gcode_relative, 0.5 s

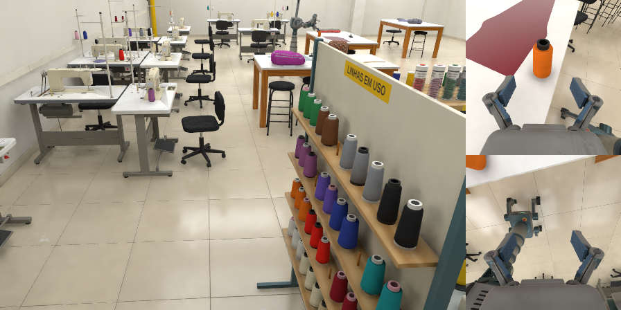R 363 -271 308, 0 0 -100, 0 -100 0, 96. L 464 12 218, 41 -81 -43, -89 -45 0, 96. Base. Camera -610 -8252 1119, -7 90 -43, 100 9 1

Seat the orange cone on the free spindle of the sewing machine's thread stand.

T2 G91 G1 X33.6 Y-62.6 Z-29.9
